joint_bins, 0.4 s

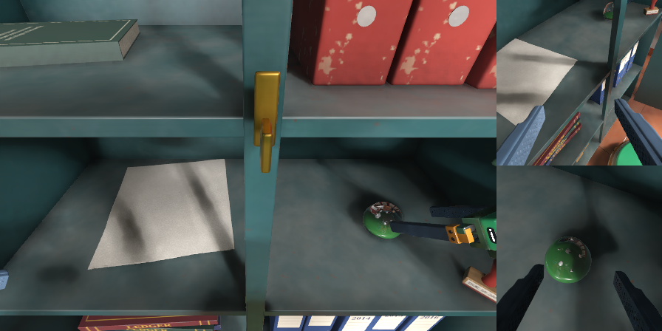R joints 127 94 -110 116 -87 61 2, 418 -288 72, 67 25 -70, 36 -93 0, 80. L joints 143 118 -77 130 -42 98 -11, 228 224 162, 54 -61 -58, -75 -66 0, 80. Torso joints 620. Head 0 38. Camera 138 0 403, 79 0 -61, 0 -100 0

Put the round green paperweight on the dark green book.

124 125 124 126 125 120 129 255 128 128 128 128 128 128 128 255 128 128 128
